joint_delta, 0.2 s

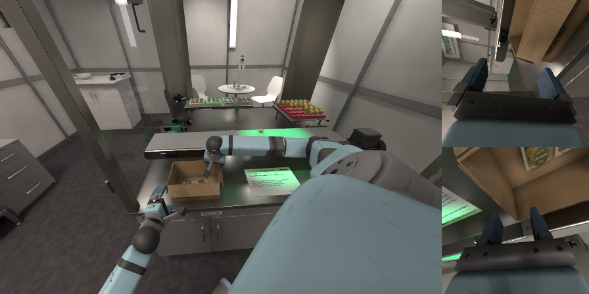R joints 25 66 -38 115 44 -87 96, 515 -480 822, 27 -26 -92, 83 54 9, 52. L joints 29 2 -65 91 -15 -29 138, 540 -202 806, 66 -72 -19, -21 6 -98, 94. Torso joints 231. Camera 125 -67 1319, 53 -63 -57, -76 -65 0

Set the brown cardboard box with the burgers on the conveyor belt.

R488531484520470526444500 L472470511455422525496500
